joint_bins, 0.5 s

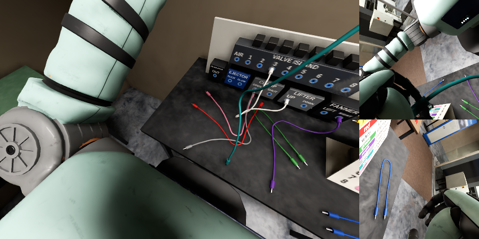R joints 135 74 -134 107 -109 137 -82, 356 -352 264, -30 17 -94, -50 -87 0, 12, tips 15 22 90, 14 57 92, 5 37 62. L joints 122 25 -46 66 163 -116 -28, 369 -108 505, 35 -20 -91, 79 59 17, 3, tips 17 -27 90, 16 -47 91, 6 -38 53. Torso joints 275. Base. Head 30 56. Camera 101 33 535, 40 28 -87, 50 -87 -5

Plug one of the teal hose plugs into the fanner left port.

128 128 128 128 128 128 128 39 128 128 128 128 128 128 128 128 128 133 127 127 123 130 125 131 0 127 127 127 128 128 128 128 128 128 128 128 128 128 128 128
